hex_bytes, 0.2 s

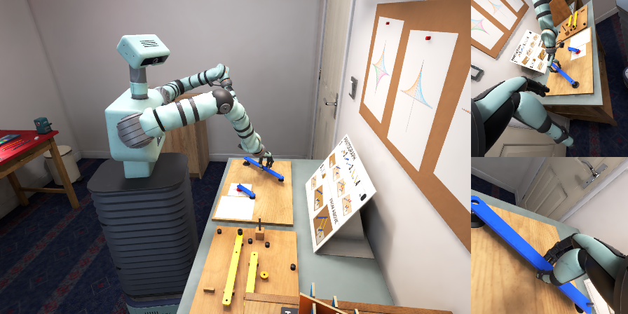R 113 675 1162, -1 100 5, 80 -2 60, 18, tips 13 24 105, 18 54 105, 4 55 105. L -45 462 1476, 0 100 0, -57 0 82, 81, tips 13 10 103, 18 -89 104, 3 -90 105. Base. Camera 734, -2 46 89, 100 5 0

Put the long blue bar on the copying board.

80080A7FB800800800F5B800800800800800800800800800800800800800800800000800800800800800800800800800800800800
